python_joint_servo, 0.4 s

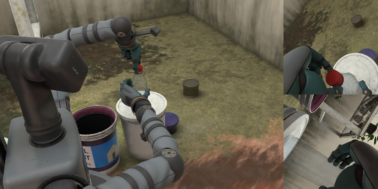R joints 79 -21 -94 67 3 0 -9, 360 401 338, 61 78 -9, -79 62 -1, 51, tips 15 14 125, 20 80 126, 4 80 126, -12 80 122, -27 78 109. L joints -6 112 31 111 81 -105 89, 364 409 427, 1 0 -100, -39 -92 -1, 15, tips 15 -26 124, 16 -68 125, 7 -45 64, -10 -42 58, -22 -42 52. Torso joints 5. Camera 132 -583 927, 20 83 -52, 95 -28 -9
right.servo_j([1.375, -0.368, -1.649, 1.176, 0.044, -0.005, -0.163])
right.gripper.move(0.051)
right.move_thumb(0.015, 0.014, 0.125)
right.move_index(0.020, 0.080, 0.126)
right.move_middle(0.004, 0.080, 0.126)
right.move_ring(-0.012, 0.080, 0.122)
right.move_little(-0.027, 0.078, 0.109)
left.servo_j([-0.097, 1.957, 0.537, 1.937, 1.420, -1.837, 1.550])
left.gripper.move(0.015)
left.move_thumb(0.015, -0.026, 0.124)
left.move_index(0.016, -0.068, 0.125)
left.move_middle(0.007, -0.045, 0.064)
left.move_ring(-0.010, -0.042, 0.058)
left.move_little(-0.022, -0.042, 0.052)
torso.move(0.005)

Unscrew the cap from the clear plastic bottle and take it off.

right.servo_j([1.372, -0.365, -1.648, 1.182, 0.042, -0.009, -0.164])
right.gripper.move(0.036)
right.move_thumb(0.016, 0.034, 0.122)
right.move_index(0.020, 0.069, 0.125)
right.move_middle(0.004, 0.074, 0.124)
right.move_ring(-0.012, 0.077, 0.121)
right.move_little(-0.027, 0.077, 0.109)
left.servo_j([-0.099, 1.965, 0.539, 1.931, 1.427, -1.836, 1.546])
left.gripper.move(0.000)
left.move_thumb(0.017, -0.033, 0.123)
left.move_index(0.016, -0.063, 0.124)
left.move_little(-0.021, -0.042, 0.052)
